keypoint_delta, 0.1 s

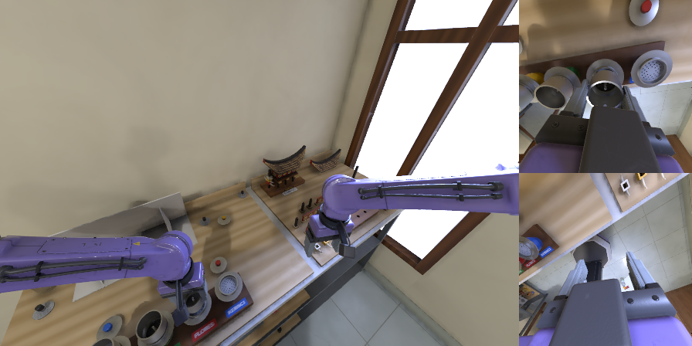R 178 470 290, 0 100 0, 98 0 18, 74. L -186 559 203, 0 100 0, 98 0 20, 59. Base. Camera 715, 0 58 81, 100 0 0

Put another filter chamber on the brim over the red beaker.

R500500500 L501506500488499498513499503 B500500500
